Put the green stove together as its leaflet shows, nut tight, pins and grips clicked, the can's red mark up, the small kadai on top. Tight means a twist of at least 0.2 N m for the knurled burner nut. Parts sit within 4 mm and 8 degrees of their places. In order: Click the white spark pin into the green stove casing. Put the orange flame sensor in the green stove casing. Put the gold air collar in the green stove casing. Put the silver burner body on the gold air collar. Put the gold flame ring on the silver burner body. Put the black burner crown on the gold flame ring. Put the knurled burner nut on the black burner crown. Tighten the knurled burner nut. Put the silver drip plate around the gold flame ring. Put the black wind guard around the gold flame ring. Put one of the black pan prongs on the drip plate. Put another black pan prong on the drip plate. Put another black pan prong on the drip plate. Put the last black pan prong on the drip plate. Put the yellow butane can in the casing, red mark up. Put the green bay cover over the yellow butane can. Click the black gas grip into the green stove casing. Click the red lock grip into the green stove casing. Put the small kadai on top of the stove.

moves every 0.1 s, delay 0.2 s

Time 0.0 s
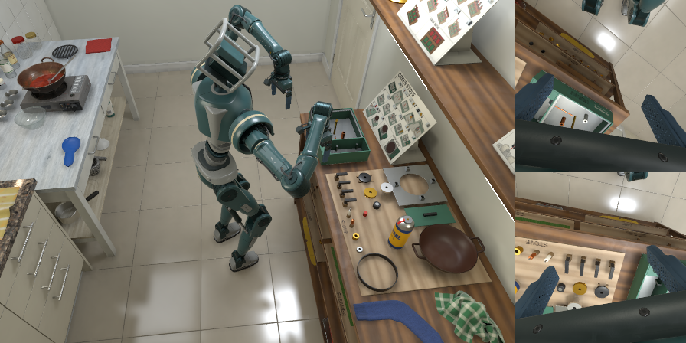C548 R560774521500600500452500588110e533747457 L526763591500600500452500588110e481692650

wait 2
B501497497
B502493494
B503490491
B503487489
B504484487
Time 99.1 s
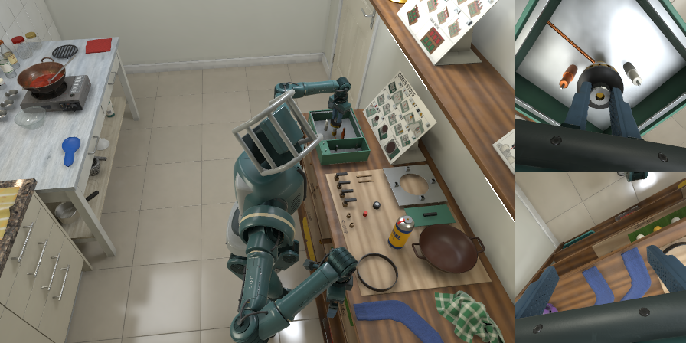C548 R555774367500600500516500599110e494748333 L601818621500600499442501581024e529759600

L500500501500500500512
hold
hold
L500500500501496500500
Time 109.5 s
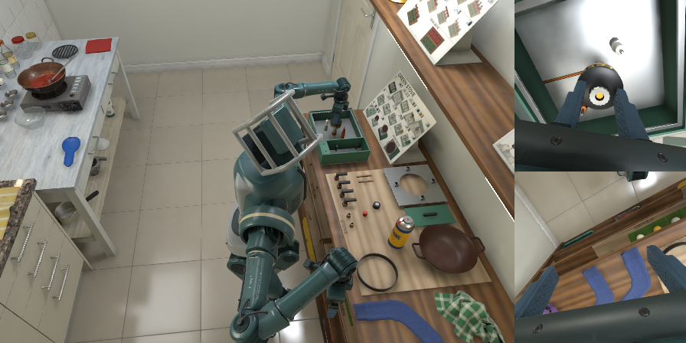C548 R555774367500600500516500599110e494747334 L601819621500600500522500598036e529760600

hold
hold
L500500500499500500464
hold
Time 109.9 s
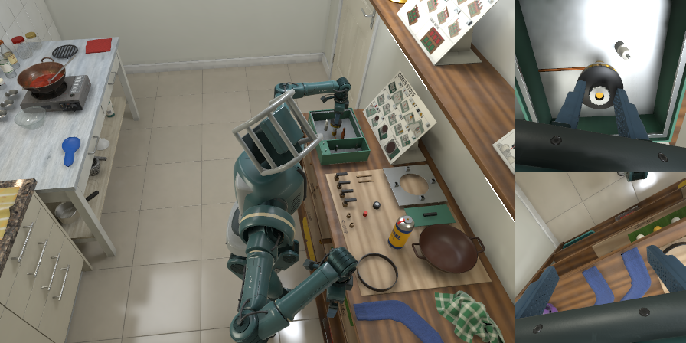C548 R555774367500600500516500599110e494747334 L601819621500600500517500599036e529760600

L500500500500500500500
hold
hold
hold
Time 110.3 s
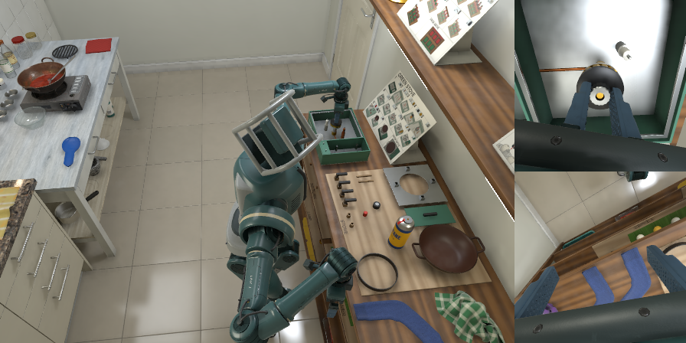C548 R555774367500600500516500599110e494747334 L601819621500600499517501599024e529760600

L500500501500513500500
L500500501500535500500e501501500
L500500501501552500500
L500500501501558500500
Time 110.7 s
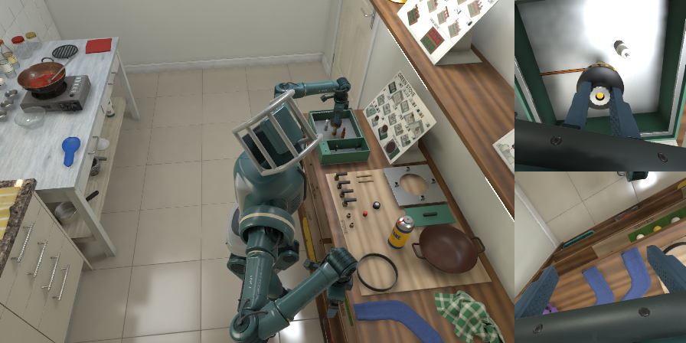C548 R555774367500600500516500599110e494748334 L601819621500600499538501593024e529760600

L500500500500559500500e499501499
L500500500500559500500
L500500500500559499500
L500500500500560499500
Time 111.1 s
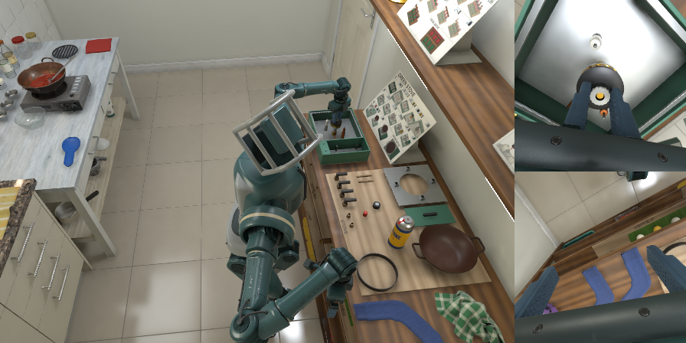C548 R555774367500600500516500599110e494747334 L602819621500600500594500534024e530760600

L500500500500559500500e498502499
L500500500500558500500
L499500500500558500500
L499500500500559500500
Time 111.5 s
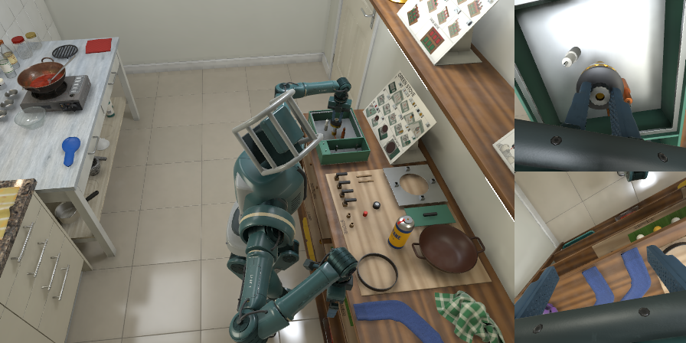C548 R555774367500600500516500599110e494747334 L602819621500600500588500452024e530760600

L499500500500559500500e499501500
L499500500500559500500
L499500500500559500500
L499500500500559500500
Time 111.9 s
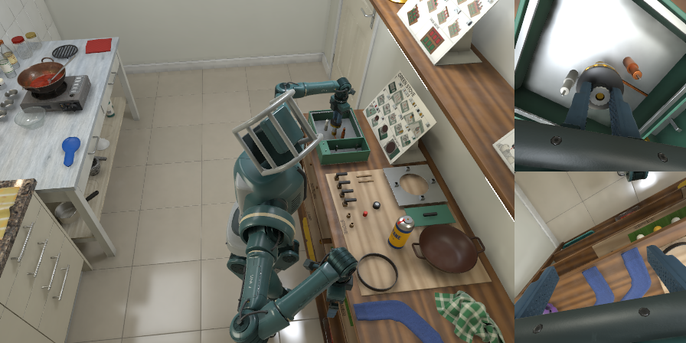C548 R555774367500600500516500599110e494748333 L602819621500600500523500403024e530760600

L499500501500559500500e498501499
L499500501500559500500
L499500501500559500500
L499500501500559500500e497502499
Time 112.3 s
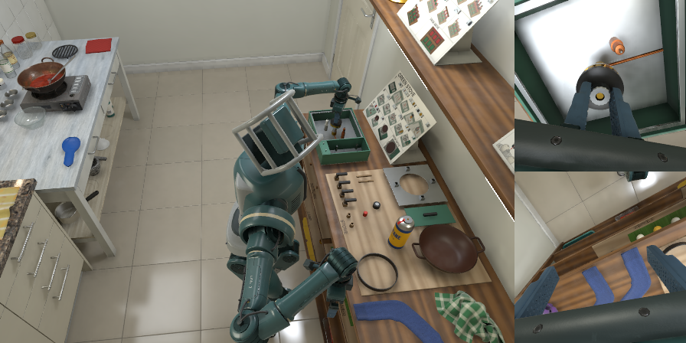C548 R555774367500600500516500599110e494747334 L602819621500600500442500419024e530759600

L498500501500559500500
L499500501500559500500
L499500502500558500500
L499500502500558500500e500500500
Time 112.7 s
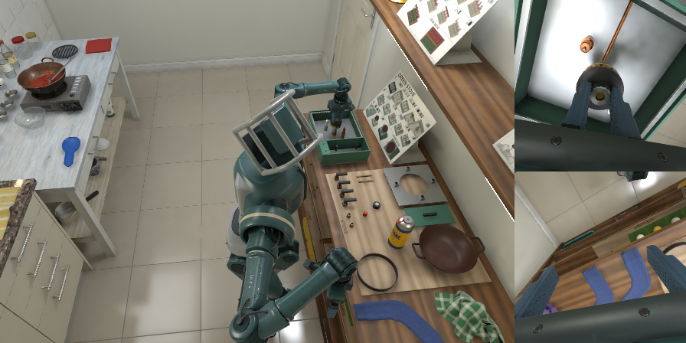C548 R555774367500600500516500599110e494747334 L602819621500600499400500490024e529759600

L499500502501558500500
L499500502501559499500
L500500501500546499500
L500500501500524500500
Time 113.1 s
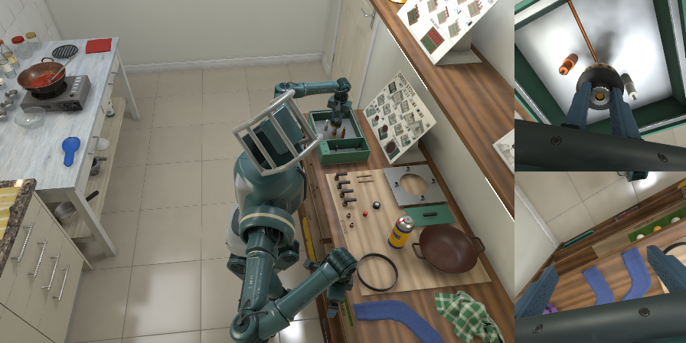C548 R555774367500600500516500599110e494748334 L601819621500600500426500568024e529759600

hold
hold
hold
L500500501500499500515
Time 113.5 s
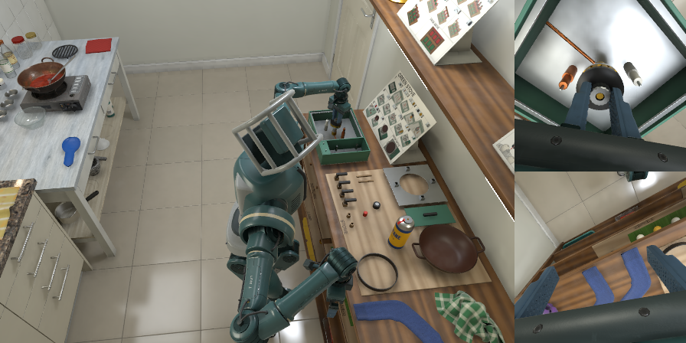C548 R555774367500600500516500599110e494748334 L601819621500600499443501582024e529759600

L500500501500499500512
hold
hold
L500500500500488500500e499504499
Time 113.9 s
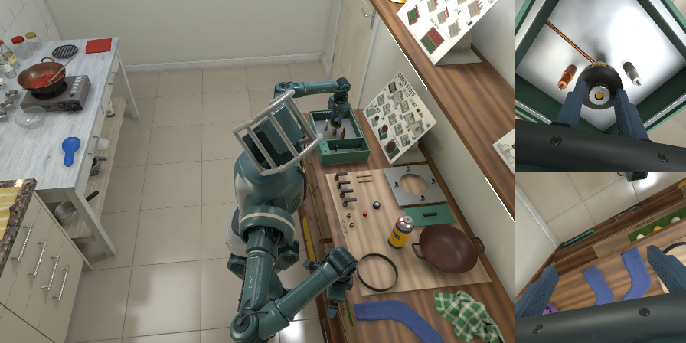C548 R555774367500600500516500599110e494748334 L601819621500600499442501581036e529759600

L500500500500465500500
L500500500500448500500
L500500500500442500500
L500500500500441500500e501502500
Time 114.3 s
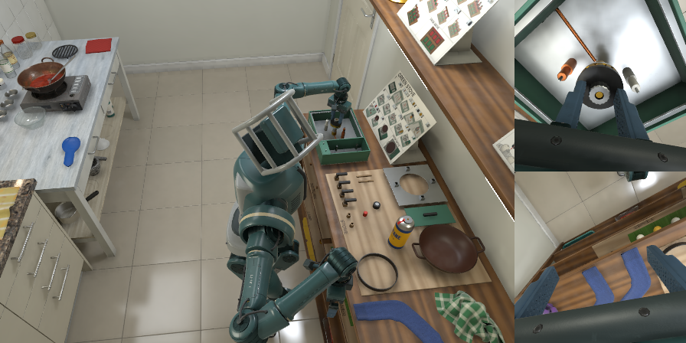C548 R555774367500600500516500599110e494747334 L601819621500600500414500551036e529759600

L500500500500441500500
L500500500500441500500
L500500500500441500500
L500500500500442500500e501501500
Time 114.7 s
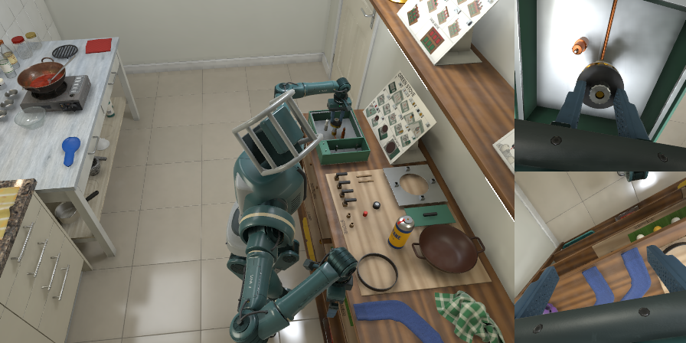C548 R555774367500600500516500599110e494747334 L601819621500600500405500469036e529759600

L500500500500441500500
L500500500500441500500
L500500499500441500500e499503499
L500500500500441500500
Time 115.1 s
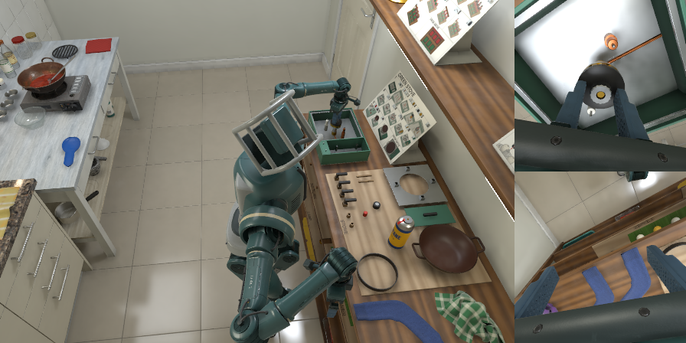C548 R555774367500600500516500599110e494748333 L602819621500600500460500408036e529759600

L500500500500442499500
L500500501500441500500
L500499500500441500500
L500500500500441500500e501501500
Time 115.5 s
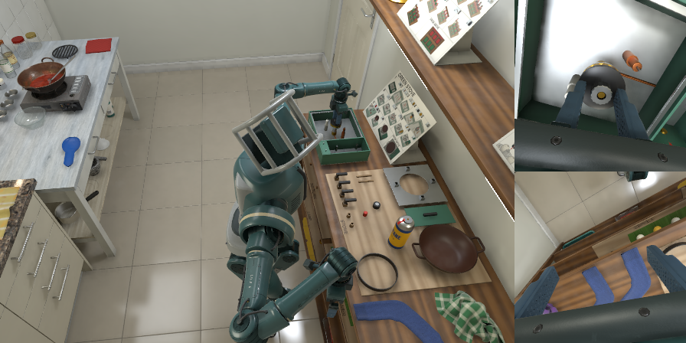C548 R555774367500600500516500599110e494747334 L601819621500600500542500409036e529760600

L500500500500442500500
L500500500500442500500
L500500500500441500500e501501500
L500500499500441500500
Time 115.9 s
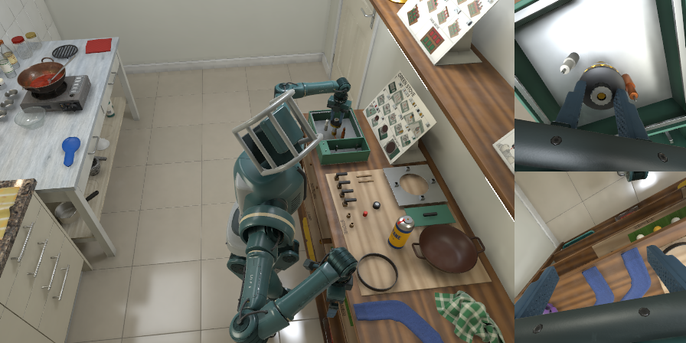C548 R555774367500600500516500599110e494747334 L601819621500600500596500471036e529759600

L500500500500441500500
L500500500500441500500e501501500
L501500500500441500500
L500500500500441500500
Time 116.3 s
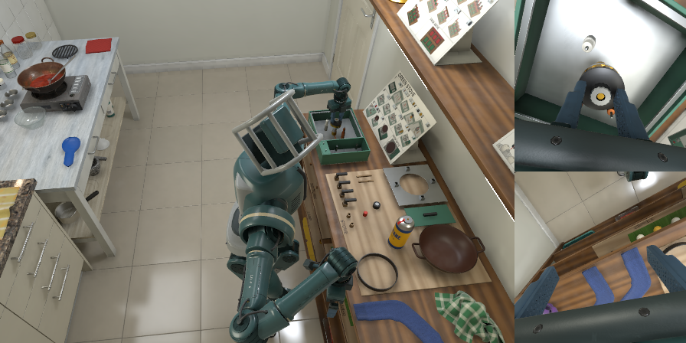C548 R555774367500600500516500599110e494747334 L601819621500600500585500553036e529760600

L500500500500441500500
L500500500500454500500e499503499
L500500500500477500500
L500500500
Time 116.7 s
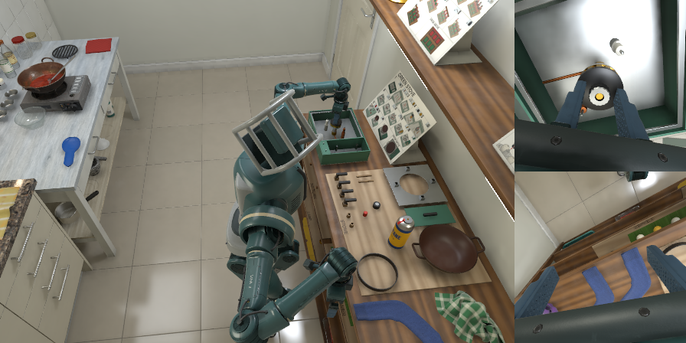C548 R555774367500600500516500599110e494747334 L601819621500600500523500597036e529760600

hold
hold
L500500500500500500464
hold
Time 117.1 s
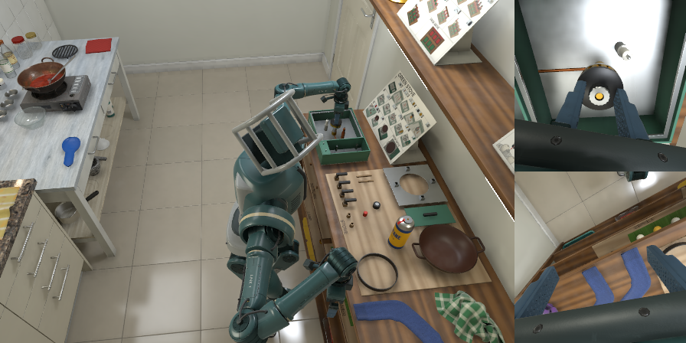C548 R555774367500600500516500599110e494747334 L601819621500600500517500599036e529760600

hold
hold
hold
hold
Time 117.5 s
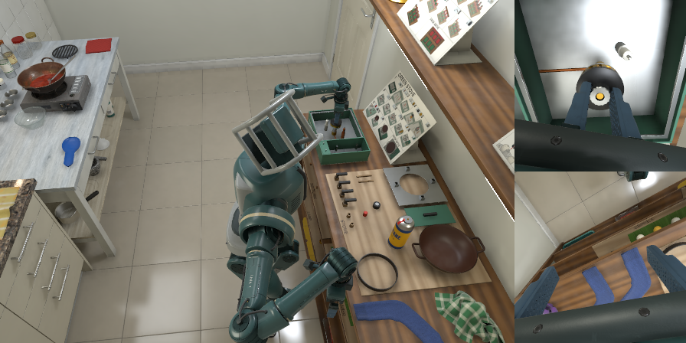C548 R555774367500600500516500599110e494747334 L601819621499600500517500599024e529760600

L500500501500512500500
L500500500500534500500
L500500500500551500500
L500500500500556500500
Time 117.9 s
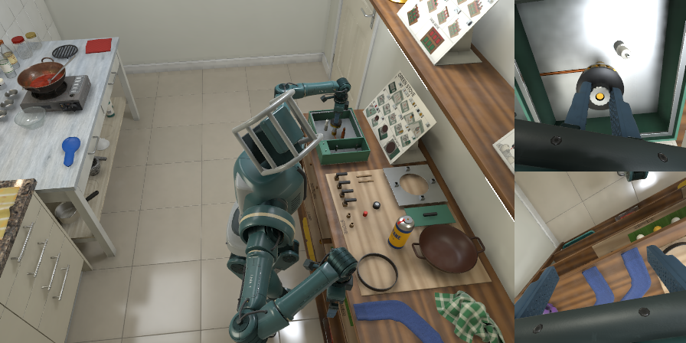C548 R555774367500600500516500599110e494747334 L601819621500600500537500593024e529760600

L500500500500556500500e501502500
L500500500500557500500
L500500499500558500500
L500500499500557500500
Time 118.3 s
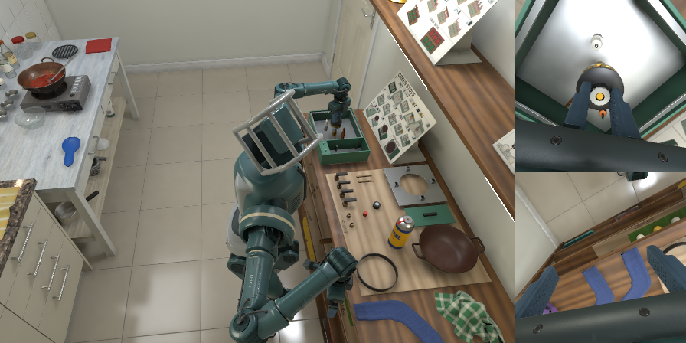C548 R555774367500600500516500599110e494747334 L602819621500600500593500537024e529760600

L499500499500557500500e500501500
L499499499500557500500
L499499499500557500500
L498499499500558500500
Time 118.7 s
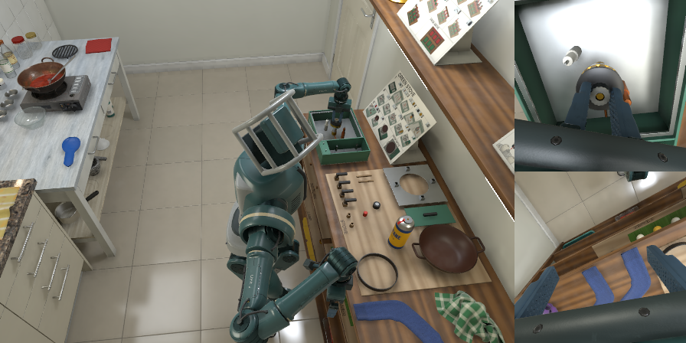C548 R555774368500600500516500599110e494747334 L602819621500600501591500458024e529760600

L498499500500557500500e500502500
L498499500500557500500
L498499500500557501500
L498499500500558501500
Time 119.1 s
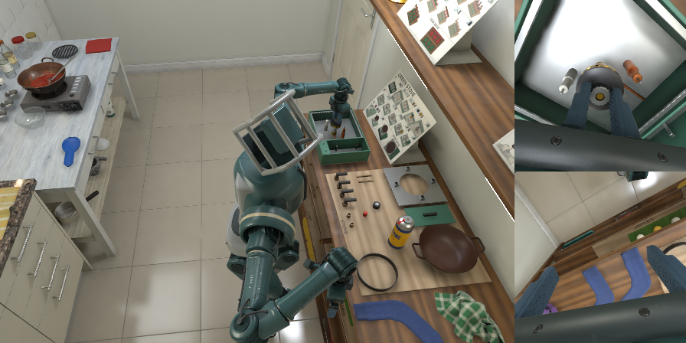C548 R555774367500600500516500599110e494747334 L602819621501600500531500405024e529760600

L498499501500557501500e500503499
L498499501500557500500
L498499501500545500500
L498499501501523500500
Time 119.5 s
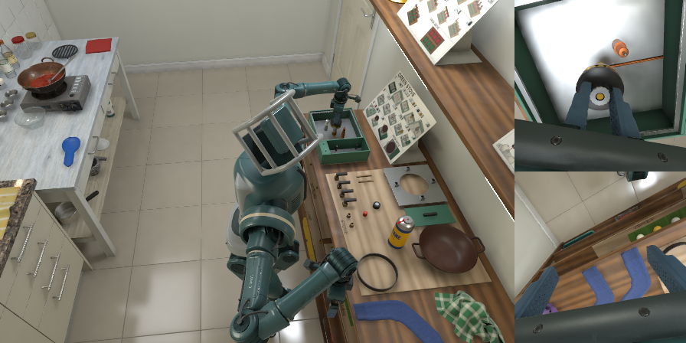C548 R555774367500600500516500599110e494747334 L602819621501600500451500413024e529760600

hold
L500499500500501500500
hold
hold
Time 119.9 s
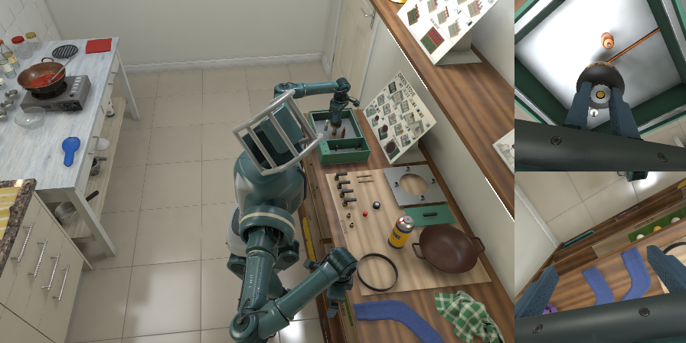C548 R555774368500600500516500599110e494747334 L601819621501600500434500425023e529760600

L500499500500515500500
L500499500500528500500
L500499500500523500500
hold
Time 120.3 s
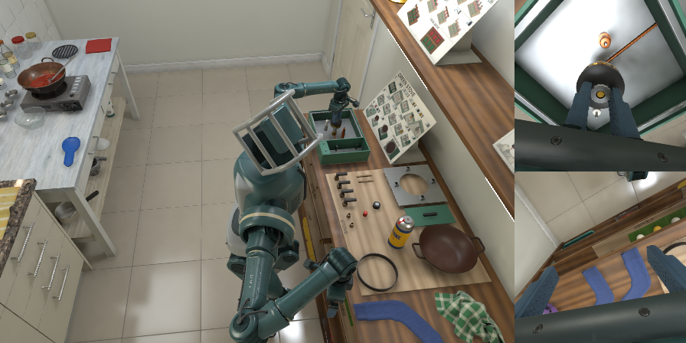C548 R555774367500600500516500599110e494747334 L601819621501600500421500439023e529759600

hold
hold
hold
L500499499500501500500
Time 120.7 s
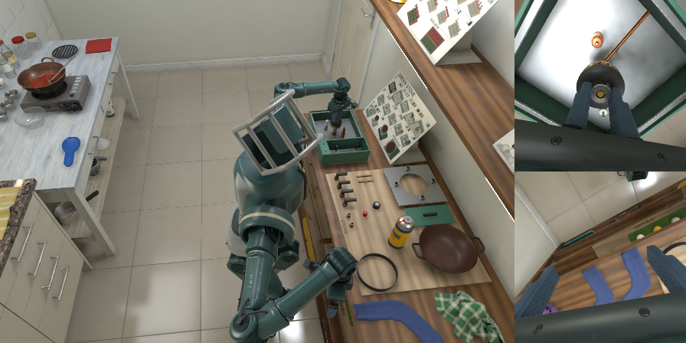C548 R555774367500600500516500599110e494747334 L601819621501600500417500445022e529759600

hold
L500498499
hold
hold
